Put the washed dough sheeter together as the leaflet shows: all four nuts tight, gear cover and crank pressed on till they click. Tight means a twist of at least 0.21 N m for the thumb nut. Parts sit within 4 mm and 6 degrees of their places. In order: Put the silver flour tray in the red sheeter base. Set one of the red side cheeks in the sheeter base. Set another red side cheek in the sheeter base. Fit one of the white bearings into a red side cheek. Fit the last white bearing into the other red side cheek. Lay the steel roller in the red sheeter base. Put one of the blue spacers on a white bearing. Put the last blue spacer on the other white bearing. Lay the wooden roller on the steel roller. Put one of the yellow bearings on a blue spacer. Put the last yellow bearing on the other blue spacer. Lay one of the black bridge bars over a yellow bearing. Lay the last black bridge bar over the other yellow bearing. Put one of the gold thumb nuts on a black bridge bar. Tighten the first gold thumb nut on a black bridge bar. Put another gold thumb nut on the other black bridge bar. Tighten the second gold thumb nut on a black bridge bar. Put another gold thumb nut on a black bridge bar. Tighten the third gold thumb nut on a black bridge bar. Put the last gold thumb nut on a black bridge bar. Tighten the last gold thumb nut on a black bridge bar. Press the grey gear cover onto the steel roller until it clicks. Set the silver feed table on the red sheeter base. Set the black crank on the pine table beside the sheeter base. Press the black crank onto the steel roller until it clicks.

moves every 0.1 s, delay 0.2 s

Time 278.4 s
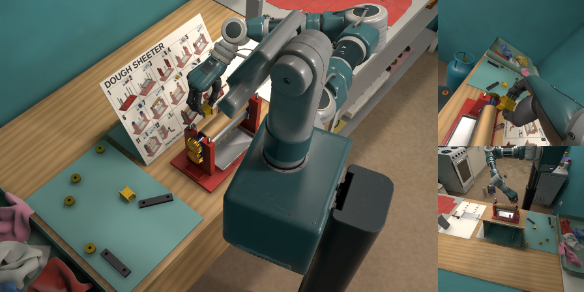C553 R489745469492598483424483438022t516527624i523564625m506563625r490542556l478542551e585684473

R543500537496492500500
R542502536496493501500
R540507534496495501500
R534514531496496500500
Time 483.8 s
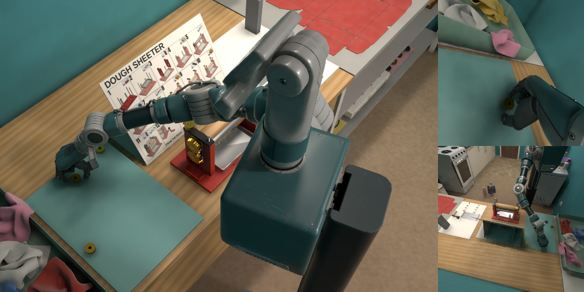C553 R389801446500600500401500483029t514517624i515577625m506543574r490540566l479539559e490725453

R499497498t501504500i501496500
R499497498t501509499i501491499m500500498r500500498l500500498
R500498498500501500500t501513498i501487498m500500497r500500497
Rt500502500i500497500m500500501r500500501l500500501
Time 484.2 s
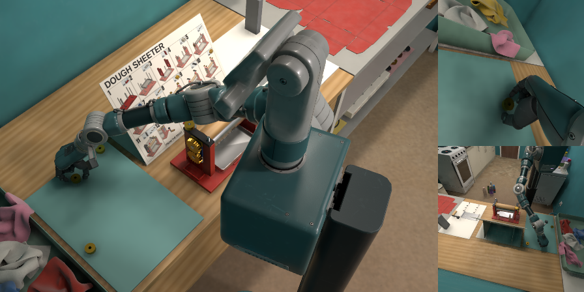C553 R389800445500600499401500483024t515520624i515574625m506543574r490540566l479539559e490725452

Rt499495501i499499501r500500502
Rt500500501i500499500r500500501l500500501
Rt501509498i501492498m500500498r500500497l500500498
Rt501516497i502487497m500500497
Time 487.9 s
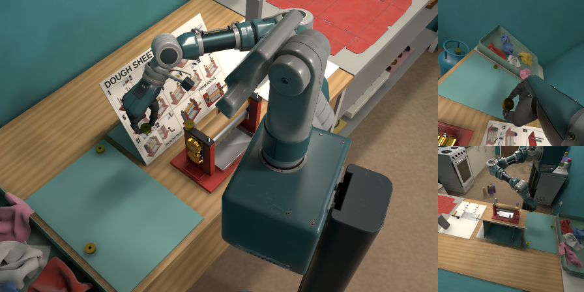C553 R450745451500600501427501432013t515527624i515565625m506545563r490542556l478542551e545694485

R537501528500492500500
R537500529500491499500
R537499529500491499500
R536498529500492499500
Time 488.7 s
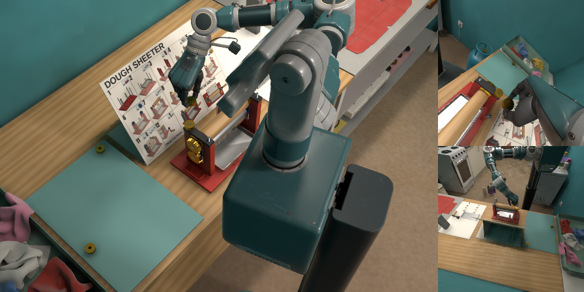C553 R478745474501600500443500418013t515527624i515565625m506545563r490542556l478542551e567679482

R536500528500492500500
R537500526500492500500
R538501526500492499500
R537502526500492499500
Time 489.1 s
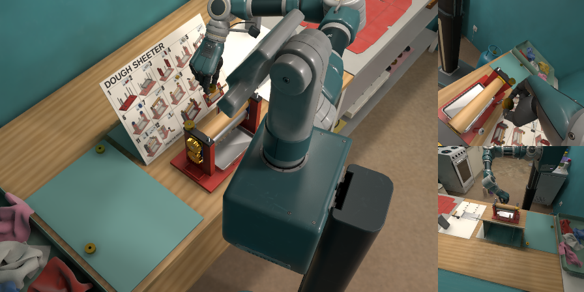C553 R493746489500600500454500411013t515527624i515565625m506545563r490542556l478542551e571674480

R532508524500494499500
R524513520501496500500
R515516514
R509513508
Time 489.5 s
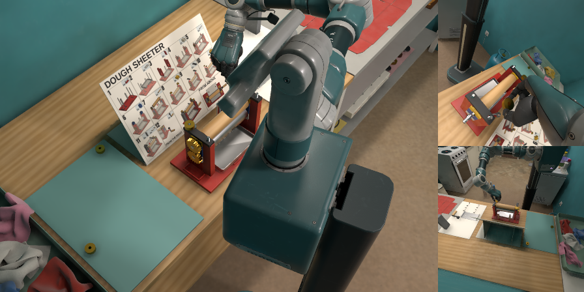C553 R508747500501600499463500407013t515527624i515565625m506545563r490542556l478542551e573672479

R505507503500500499500
hold
hold
R500499498
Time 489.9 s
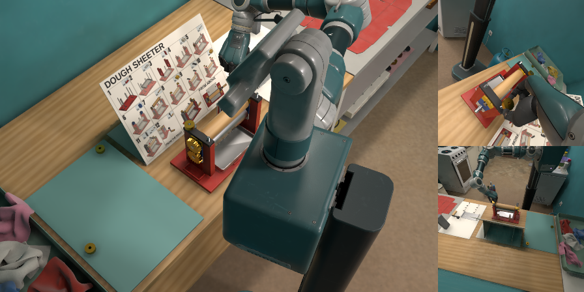C553 R512753505501600500465500406013t515527624i515565625m506545563r490542556l478542551e572674480

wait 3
R500500499
hold
R500501500
R500501500501500501500
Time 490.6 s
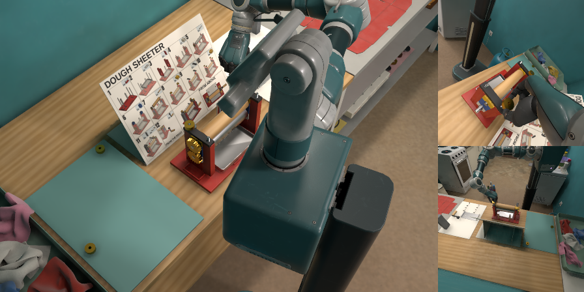C553 R512753505501600500465500406013t515527624i515565625m506545563r490542556l478542551e572674480

R500502500
hold
R500500499
hold
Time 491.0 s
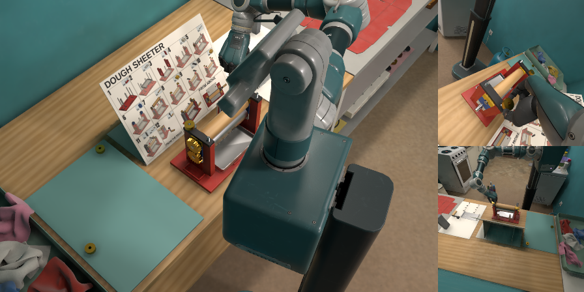C553 R512754506500600500465500406013t515527624i515565625m506545563r490542556l478542551e572674480

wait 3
R501499498
R501500498
hold
R501500498
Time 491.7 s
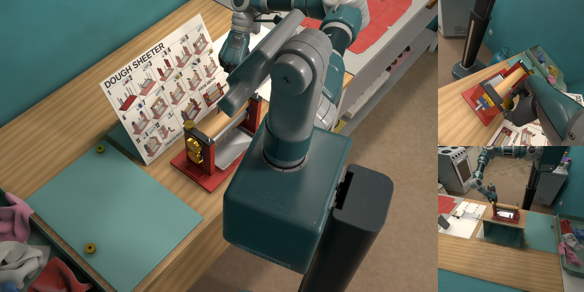C553 R512754506500600500465500406013t515527624i515565625m506545563r490542556l478542551e571674480

R501500498
R501501497
hold
R501502498
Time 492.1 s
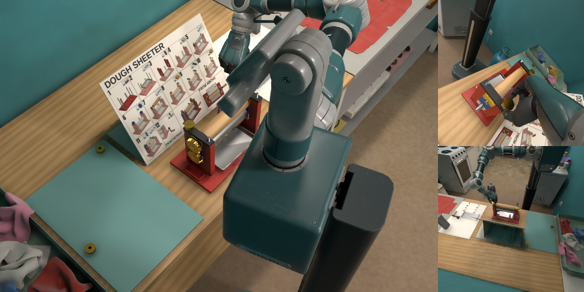C553 R512754506500600500465500406013t515527624i515565625m506545563r490542556l478542551e571674480

R501499499
hold
hold
hold
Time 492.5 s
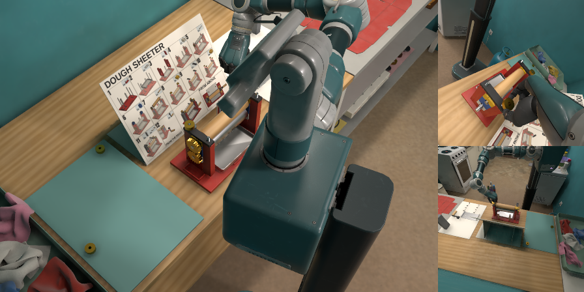C553 R512754506500600500465500406013t514528624i515565625m506545563r490542556l478542551e572674480

hold
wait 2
R501500497
hold
hold
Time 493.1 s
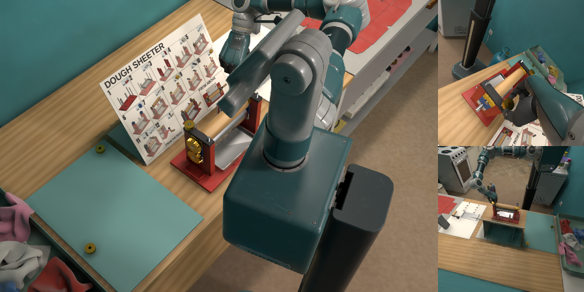C553 R512754506500600500465500406013t514528624i515565625m506545563r490542556l478542551e572674480

hold
R499499498
hold
R500500498
hold
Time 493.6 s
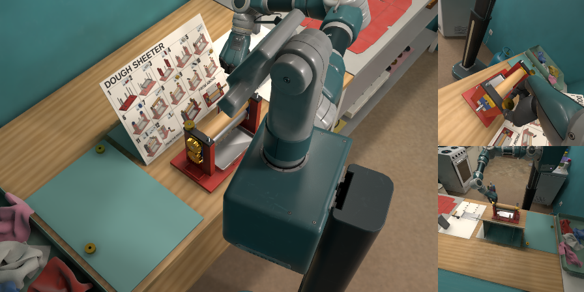C553 R512755505500600500465501406013t514527624i515565625m506545563r490542556l478542551e572674480

R501501498
hold
R501501499i502487495r500501500
hold
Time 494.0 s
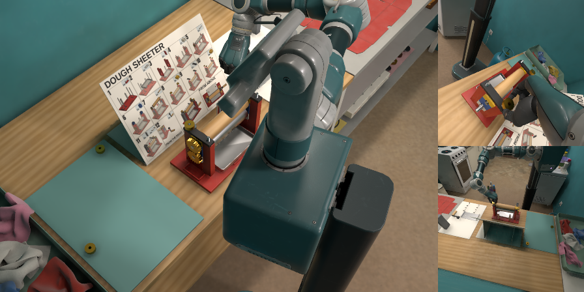C553 R512755505500600500465501406013t514527624i515565625m506545563r490542556l478542551e572674480

R500500499
hold
R500500498
hold
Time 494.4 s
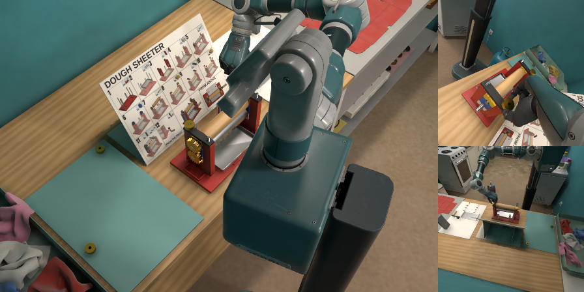C553 R512756505500600500465500406013t514527624i515565624m506545563r490543556l478542551e571674480

R501501498
hold
hold
hold
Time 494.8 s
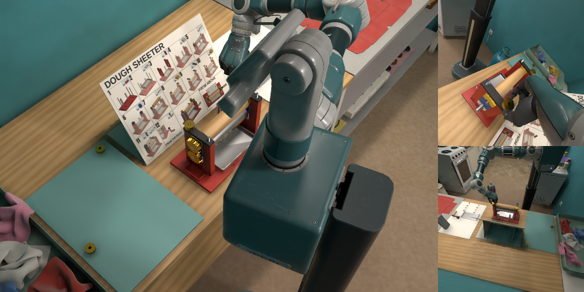C553 R512756505500600500465501406013t515527624i515565624m506545563r490543556l478542551e571675480

hold
R500500498
R500501498
R500502498
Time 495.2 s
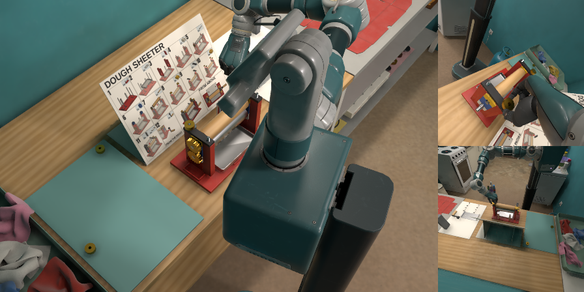C553 R512756505500600500465500406013t515527624i515565624m506545563r490543556l478542551e571675480

R501502498
R500502499
R500502499
R500502498
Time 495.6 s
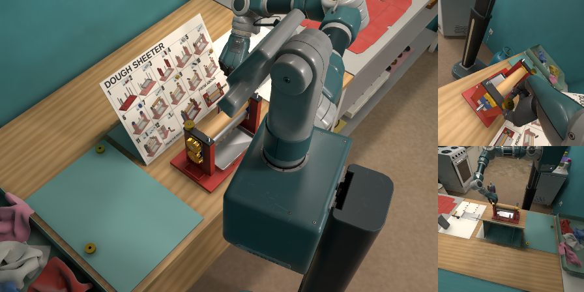C553 R512757505500600500465501406013t515527624i515565624m506545563r490543556l478542551e571675480

hold
R500499499
hold
hold
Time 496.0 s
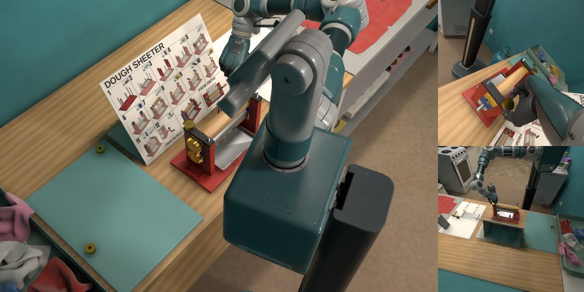C553 R512758505500600501465501406013t515527624i515564624m506545563r490543556l478542551e571675481

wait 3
Rt501508498i501492498m500500501
Rt500499500i500501500m500500502r500500502l500500501
Rt499495500i500505500r500499502l500499502
Rt495496500i504503500m500500503r500499503
Rt489500500i510500500l501499502
Rt485505500i514495500m500500502r500500502
Rt487508500i513493500m500500502
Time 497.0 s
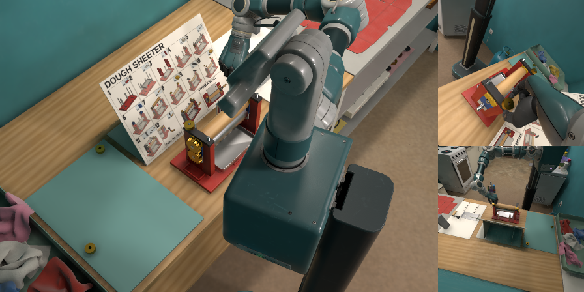C553 R512758505500600501465501406017t514524624i515568624m506545565r490542558l478542552e571675481

Rt494508500i506492499r500500501l500500501
Rt503509500i499491499r500500501
Rt508510499i494490497m500500501l500500501
Rt509507500i494492498r500500501
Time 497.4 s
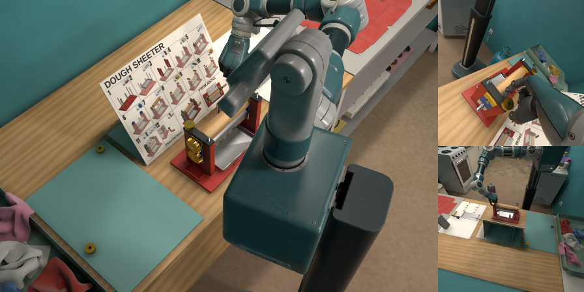C553 R512758505500600500465500406008t497530624i532562624m506545568r490542560l479541554e571675481

Rt508505500
Ri495493498
Rt509505499i494493497l500500501
Rt510505498i493494497m500500501
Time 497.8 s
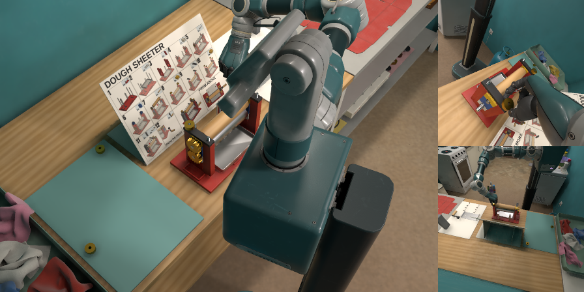C553 R512758505500600500465500406004t501534624i529559624m506545569r490542561l478541555e571675481

Rt511505498i493493497
Rt511506498i493493497r500500501
Rt511508498i494492497
Ri495491497
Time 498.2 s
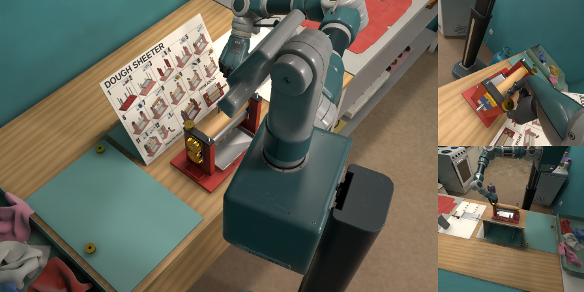C553 R512758505500600500465500406009t506530624i524563625m506545570r490542562l478541556e571676481

Rt504500499i496500499
Rt502498499i498502499
Rt502496499i500504499
Rt499497500i502503500
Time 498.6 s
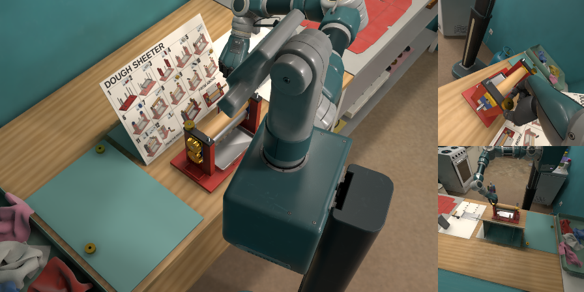C553 R512758505500600500465500406014t513526625i516565625m506545570r490542562l478541556e571676481

Rt493499500i508501500
Rt487504500i513496500
Rt485508500i514493500
Rt490508500i508492500
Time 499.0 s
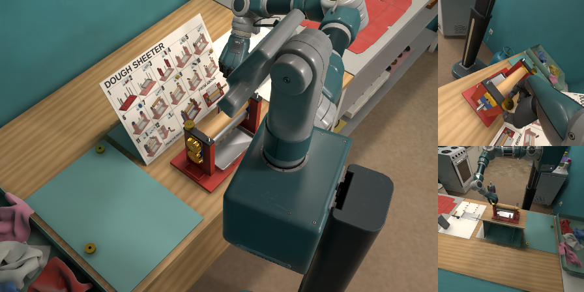C553 R512758505500600500465501406019t512523624i518569624m506545570r490542562l478541556e571675481

Rt499509500i501492499
Rt506510499i495490498
Rt509510499i494490497
Rt509505500i495492498
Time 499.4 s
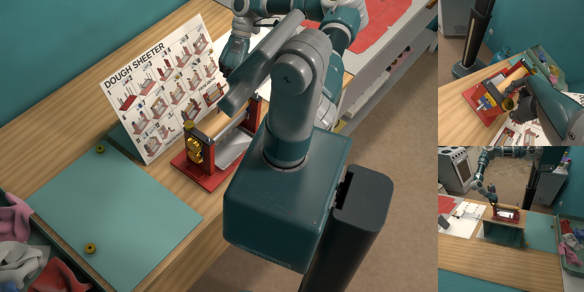C553 R512758505500600500465501406006t498532624i531560624m506545570r490542562l478541556e571675481

Ri495493498
Rt509504499i494493497
Rt510504499i493494497
Rt511505499i493494497
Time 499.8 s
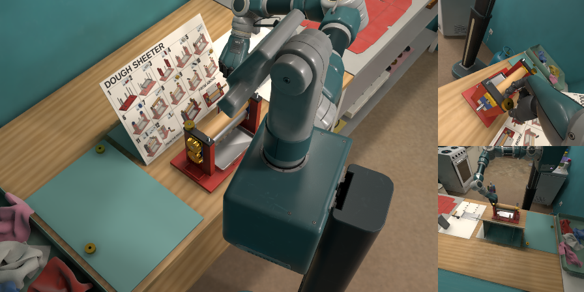C553 R512758505500600500465500406003t501534624i530559624m506545570r490542562l478541556e571675481

Rt512506498i493493497
Rt512508498i494492497
Ri495491497
Rt509510497i497491497
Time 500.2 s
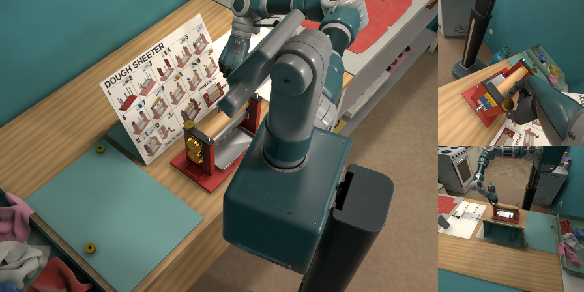C553 R512758505500600500465500406011t507528624i522564625m506545570r490542562l478541556e571675481

Rt503499499i497501499
Rt502496499i499504499
Rt500496500i500504500
Rt495498500i505502500
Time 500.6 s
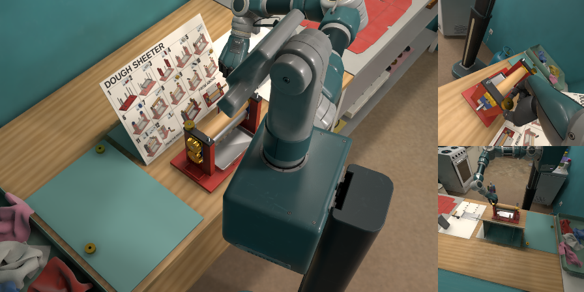C553 R512758505500600500465500406014t514526624i516565624m506545570r490542562l478541556e571676481

Rt489502500i511498500
Rt485507500i514494500
Rt488508500i512492500
Rt496509500i505492500
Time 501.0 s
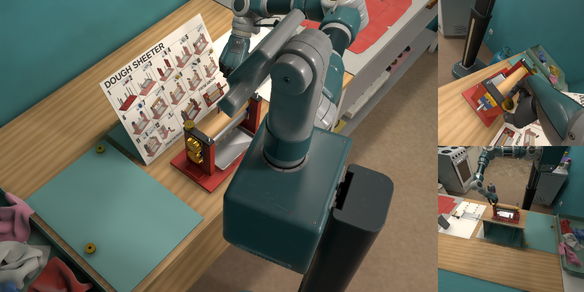C553 R512758505500600500465501406019t509523624i521568624m506545570r490542562l478541556e571675481

Rt504510500i498491499
Rt508511499i493490497
Rt509506500
Ri494492497
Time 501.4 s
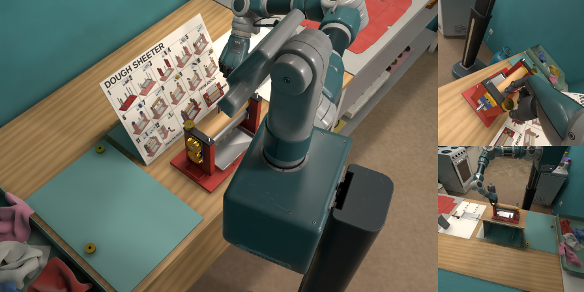C553 R512758505500600500465500406004t499533624i532560624m506545570r490542562l478541556e571675481

Rt509505499i494493497
Rt510505499i494493497
Rt511506498i493493497
Rt511506498i493493497
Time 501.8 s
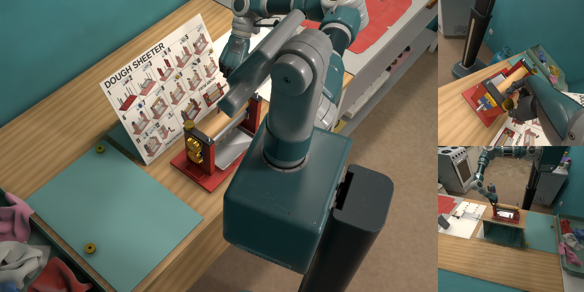C553 R512758505500600500465500406005t501533624i529560625m506545570r490542562l478541556e571675481

Rt512507498i493492497
Rt511508498i495491497
Rt509510498i496490497
Rt504500499i497500499
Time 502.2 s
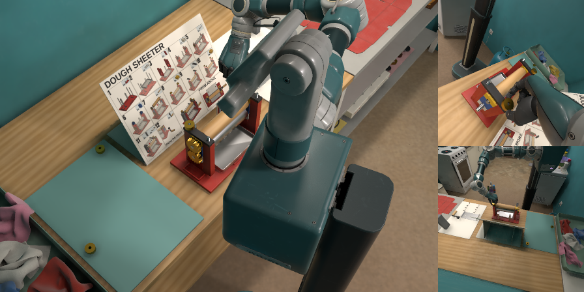C553 R512758505500600500465500406011t507529624i521564625m506545570r490542562l478541556e571676481

Rt502497499i499503499
Rt501495499i500504499
Rt498497500i503502500
Rt492500500i509499500
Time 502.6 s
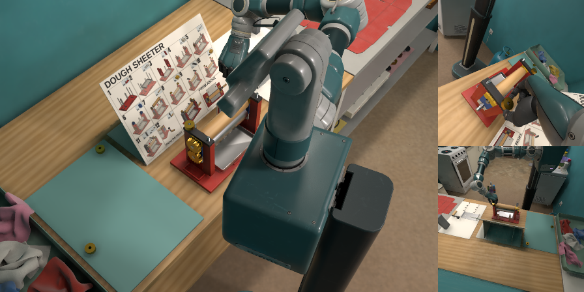C553 R512758505500600500465500406015t513526624i515567624m506545570r490542562l478541556e571676481

R500500498t486505500i514495500
Rt485508500i513492500
Rt492508500i507492500
Rt501509500i500492499
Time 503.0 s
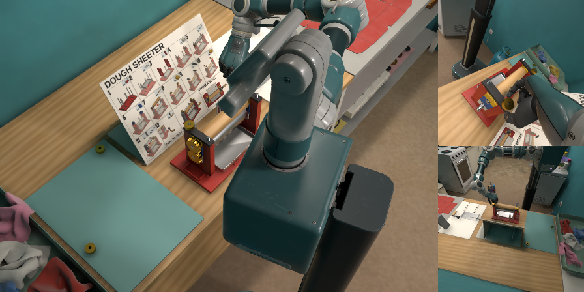C553 R512758505500600500465501406018t509523624i522568624m506545570r490542562l478541556e571675481

Rt507510500i494490498
Rt508510499i493490497
Rt508506500i494492498
Rt509505499
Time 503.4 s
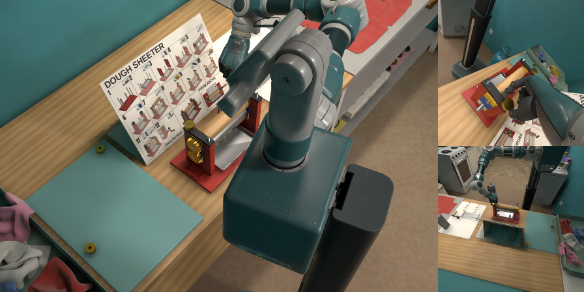C553 R512758505500600500465500406004t500533624i531560624m506545570r490542562l478541556e571676481

Rt510505499i494493497
Rt511505499i493493496
Rt511505498i492493496
Rt511506498i493492496
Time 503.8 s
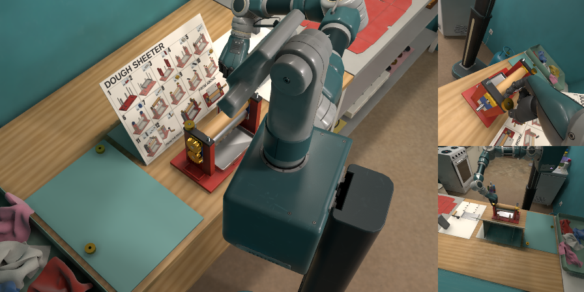C553 R512758505500600500465500406005t501533624i529561625m506545570r490542562l478541556e571676481

Rt511508498i494491497
Rt510509498i496490497
hold
Rt502498500i498501500
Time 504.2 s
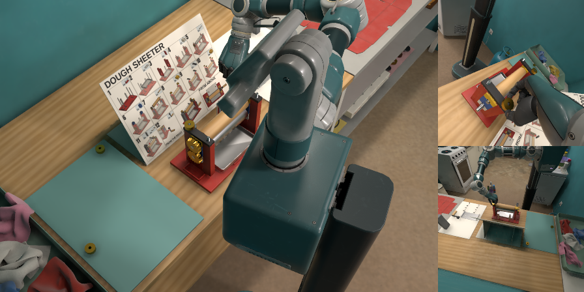C553 R512758505500600500465500406012t510528624i519565624m506545570r490542562l478541556e571676481

Rt500495500i499504500
Rt499495500i501504500
Rt494498500i507501500
Rt488503500i512497500
